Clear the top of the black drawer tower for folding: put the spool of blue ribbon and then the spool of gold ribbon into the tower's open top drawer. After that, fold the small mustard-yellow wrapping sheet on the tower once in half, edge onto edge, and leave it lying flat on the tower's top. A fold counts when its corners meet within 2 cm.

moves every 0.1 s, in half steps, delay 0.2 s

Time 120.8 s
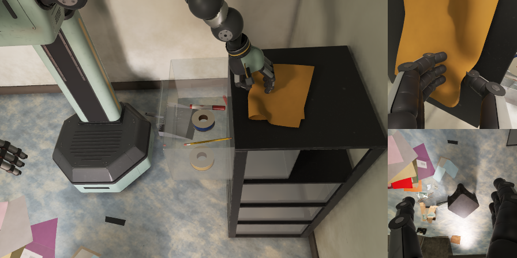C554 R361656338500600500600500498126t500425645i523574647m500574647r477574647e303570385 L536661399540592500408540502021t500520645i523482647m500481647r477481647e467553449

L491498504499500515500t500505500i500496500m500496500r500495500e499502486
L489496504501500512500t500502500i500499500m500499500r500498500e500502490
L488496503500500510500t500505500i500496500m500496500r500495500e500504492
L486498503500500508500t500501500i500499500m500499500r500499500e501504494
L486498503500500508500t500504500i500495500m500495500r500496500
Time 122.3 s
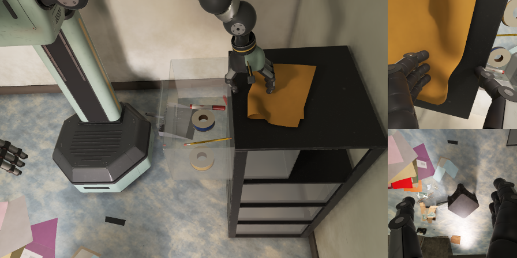C554 R361656338500600500600500498126t500425645i523574647m500574647r477574647e303570385 L531662399520598500402520503077t500548645i523454647m500454647r477454647e466552445

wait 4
L499480506
L501464512501500504500e485486495
L500464518499498506500e482484494
L500470527499498506500e485484499
L499480541499500506500e487484507
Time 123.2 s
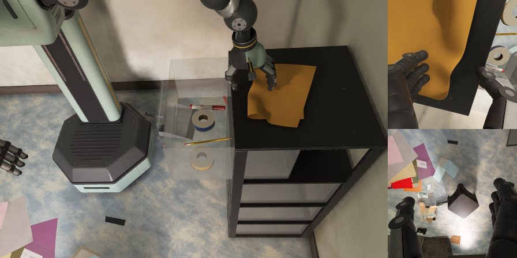C554 R361656338500600500600500498126t500425645i523574647m500574647r477574647e303570385 L531658400519598500402519503079t500549645i523453647m500453647r477453647e464550445

L497486552501500506500e486484511
L494492546501500504500e490490510
L492500530e495494507
L490512519e502502502
L488518511e506506499
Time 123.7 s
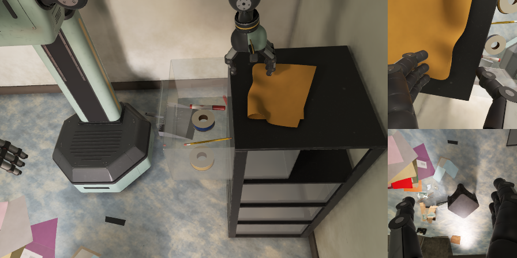C554 R361656338500600500600500498126t500425645i523574647m500574647r477574647e303570385 L530654410514599500401514502079t500549645i523453647m500453647r477453647e459546448

L487520505
L484516503
L482514502
L480514502
L478512503
